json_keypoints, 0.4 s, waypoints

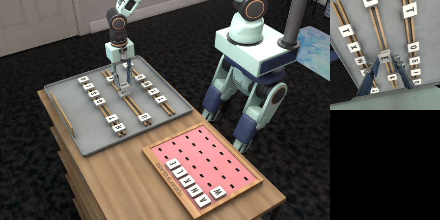R 521 -155 83, 0 0 -100, 100 0 0, 41. Base. Camera 976 943 957, -38 -65 -66, -85 52 -1
{"arm": {"points": [520.7, -154.8, 202.7, 490.4, -155.2, 82.7, 551.0, -155.4, 82.7]}, "base": [0.0, 0.0, 0.000]}

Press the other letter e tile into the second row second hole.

{"arm": {"points": [515.9, -8.1, 203.6, 490.6, -8.1, 83.7, 540.5, -8.2, 83.6]}, "base": [-0.2, 0.0, 0.000]}
